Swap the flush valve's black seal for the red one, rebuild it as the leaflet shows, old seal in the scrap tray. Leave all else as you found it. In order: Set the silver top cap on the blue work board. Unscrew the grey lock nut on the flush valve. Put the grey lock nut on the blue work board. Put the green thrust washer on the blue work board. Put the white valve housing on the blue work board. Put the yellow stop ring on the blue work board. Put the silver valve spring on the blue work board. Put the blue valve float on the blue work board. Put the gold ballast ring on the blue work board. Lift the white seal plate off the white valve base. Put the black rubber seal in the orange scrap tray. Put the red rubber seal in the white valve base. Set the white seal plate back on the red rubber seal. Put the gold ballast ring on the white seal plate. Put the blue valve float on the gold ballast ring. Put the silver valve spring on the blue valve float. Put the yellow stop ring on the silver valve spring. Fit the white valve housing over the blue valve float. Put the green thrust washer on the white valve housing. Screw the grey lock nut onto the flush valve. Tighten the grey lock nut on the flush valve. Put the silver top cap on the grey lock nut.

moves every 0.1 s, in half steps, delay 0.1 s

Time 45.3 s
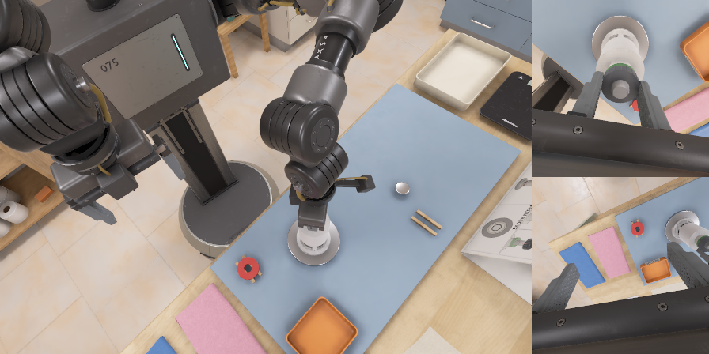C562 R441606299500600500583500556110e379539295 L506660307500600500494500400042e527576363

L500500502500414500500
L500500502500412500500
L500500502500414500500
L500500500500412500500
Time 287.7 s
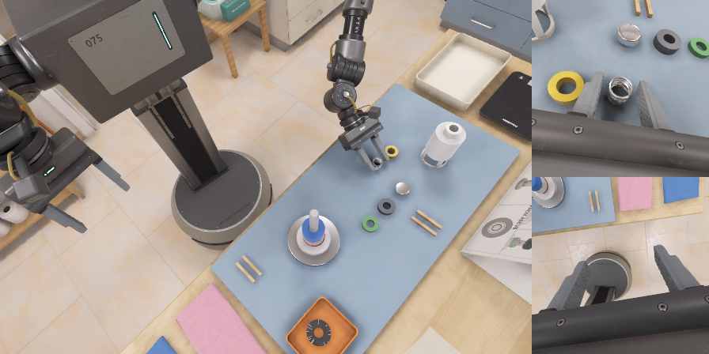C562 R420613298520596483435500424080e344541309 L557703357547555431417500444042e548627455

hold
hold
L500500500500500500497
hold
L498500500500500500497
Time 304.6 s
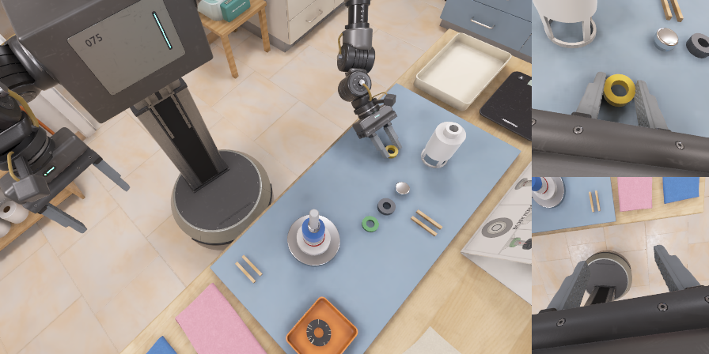C562 R420613298520596483435500424080e344541309 L568704367547555431417500444036e547624464

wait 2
L498484500
L498466500
L498450500
L500442498
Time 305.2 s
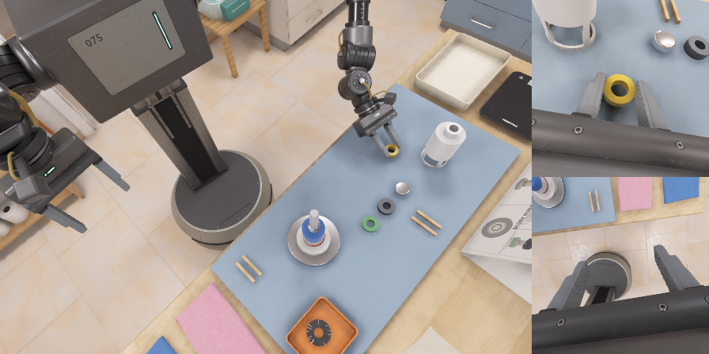C562 R420613298520596483435500424080e344541309 L568700367547555431417500444036e547622466

L496436492
L494430484500502500500
L486420474500504500500
L484410464500506500500e504460496
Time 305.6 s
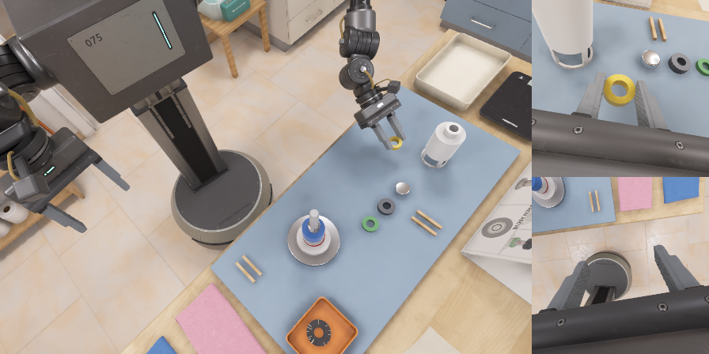C562 R420613298520596483435500424080e344541309 L567688365547554430417500444036e547616470

L482404460500506500500e506454486
L482402458500506500500
L480404460502506500500
L476404460502506500500
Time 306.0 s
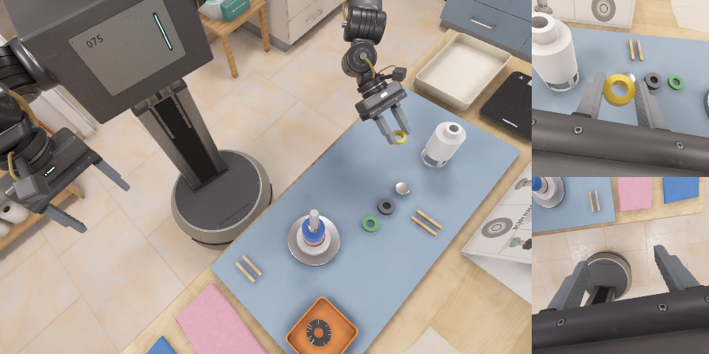C562 R420613298520596483435500424080e344542309 L564669358544554428415499448036e548608467

L466416456500506500500
L456432450500506500500
L449450443
L441462441500504500500
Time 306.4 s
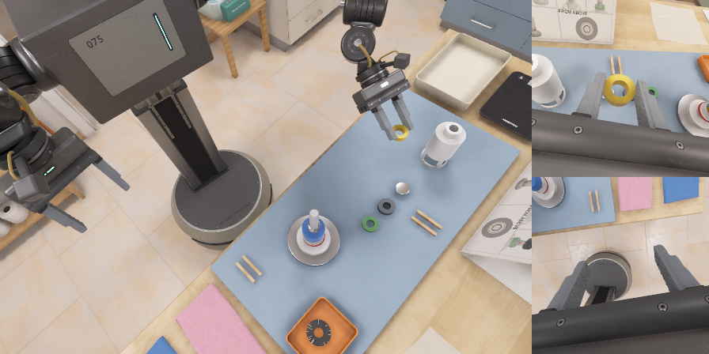C562 R420613298520596483435500424080e344542309 L557654349541554427413500451036e549600457

L435478441500504500500e499464416
L433490443e495468412
L433496443500504500500e491470408
L431496443
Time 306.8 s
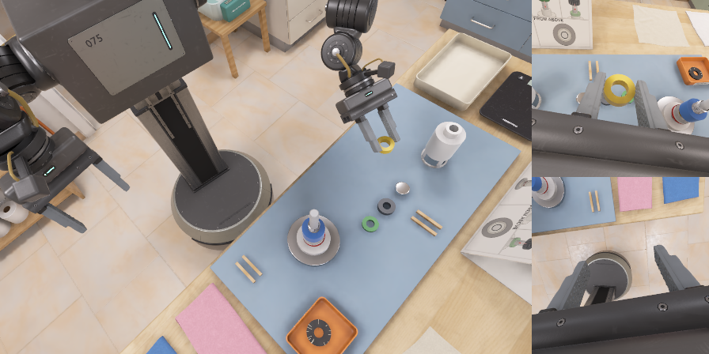C562 R420613298520596483435500424080e344541309 L545650338539554426412500453036e548594441

L431494441500504500500
L431494441
L433494443502504500500
L433494443
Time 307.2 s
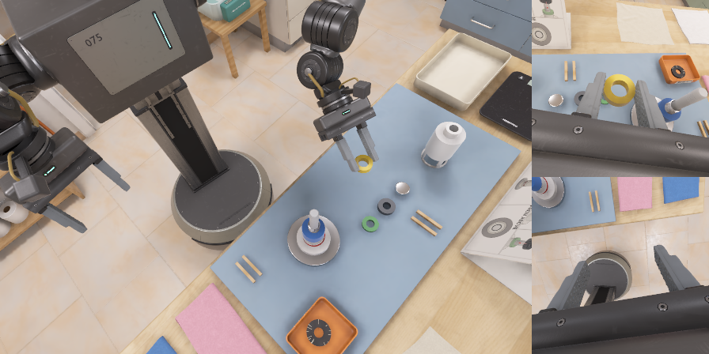C562 R420613298520596483435500424080e344541309 L531649326537554425411499455036e544590423

L431494443500504500500e459476410
L431494443e455478412
L435494443e453480418
L437494445500504500500e455486426
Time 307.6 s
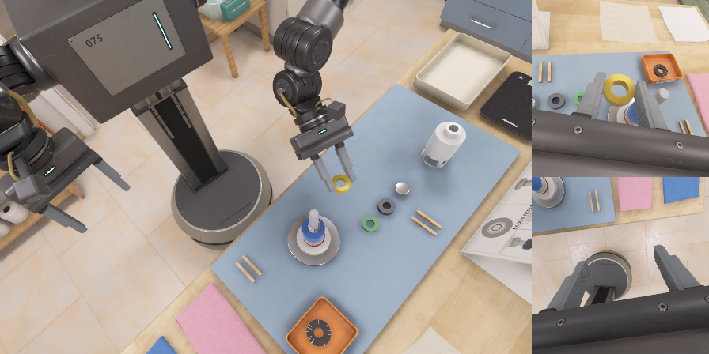C562 R420613298520596483435500424080e344541309 L518648315536555424410499457036e536586406

L448498457
L464502470
L476510482
L486514488
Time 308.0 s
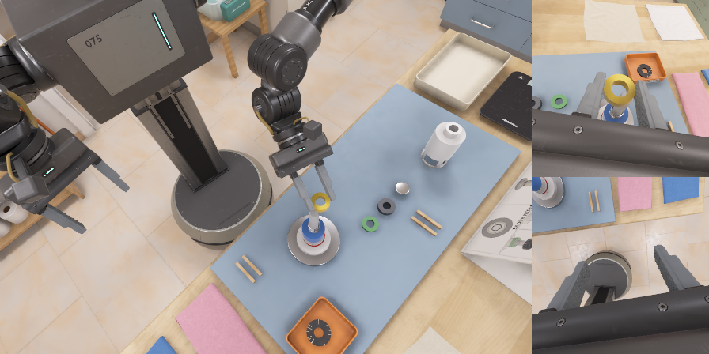C562 R420613298520596483435500424080e344541309 L509648307534555424409500459036e530585396

L490518494
L492518496
L494512498
L498504498
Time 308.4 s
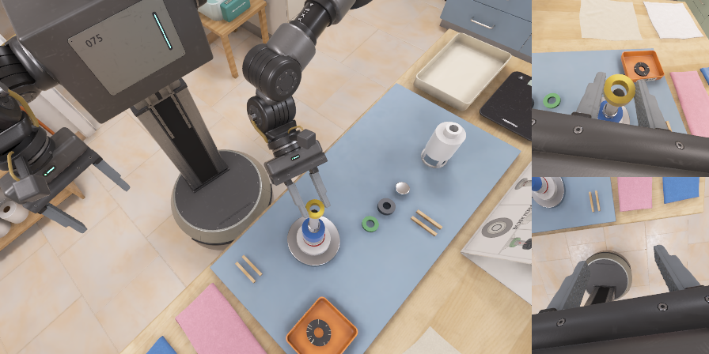C562 R420613298520596483435500424080e344541309 L507651306534555424409500459036e529587394

hold
hold
hold
L500502500
L500506500
